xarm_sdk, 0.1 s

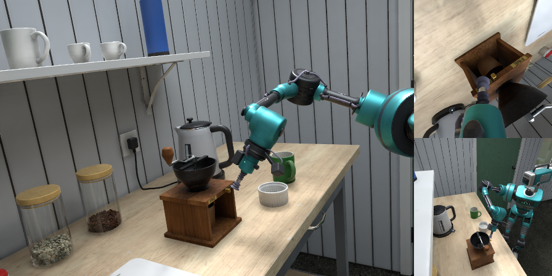R 581 -171 111, 56 -10 -82, 69 60 40, 40. Camera 783 656 439, -17 -96 -22, -97 20 -13
arm.set_servo_cartesian([581.4, -171.5, 111.5, 153.7, 23.9, 119.7])
arm.set_gripper_position(850)

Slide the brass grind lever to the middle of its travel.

arm.set_servo_cartesian([586.8, -166.8, 108.5, 153.7, 23.9, 119.7])
